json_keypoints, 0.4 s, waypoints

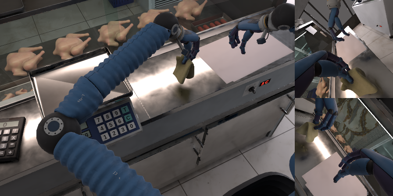R 669 -277 134, 8 2 -100, 96 26 9, 30, tips 15 19 145, 23 64 142, 6 64 142, -11 65 137. L 716 -62 126, 1 -6 -100, -20 98 -6, 9, tips 14 -22 145, 23 -46 143, 6 -47 143, -11 -42 137. Camera 47 425 898, 57 -26 -78, -44 -90 -2
{"right": {"points": [659.1, -279.5, 253.8, 645.1, -283.5, 132.1, 693.2, -270.5, 136.4], "thumb": [14.7, 18.8, 144.7], "index": [23.0, 63.9, 142.3], "middle": [6.1, 63.9, 142.1], "ring": [-10.7, 64.6, 137.2]}, "left": {"points": [714.6, -54.8, 245.4, 713.3, -47.3, 124.7, 719.3, -76.0, 126.5], "thumb": [14.1, -21.7, 144.6], "index": [23.4, -45.5, 142.8], "middle": [6.4, -46.7, 142.8], "ring": [-10.6, -41.9, 137.4]}}

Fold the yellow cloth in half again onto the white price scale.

{"right": {"points": [659.2, -279.8, 253.6, 645.2, -283.8, 131.9, 693.3, -270.8, 136.2], "thumb": [14.4, 18.1, 144.7], "middle": [6.1, 64.7, 142.1], "ring": [-11.0, 64.4, 137.4]}, "left": {"points": [710.3, -21.4, 290.5, 714.1, -35.8, 171.0, 718.0, -55.0, 175.1], "thumb": [15.1, -27.7, 144.6], "index": [22.0, -40.6, 140.5], "middle": [6.2, -43.7, 141.3], "ring": [-10.5, -43.0, 137.9]}}
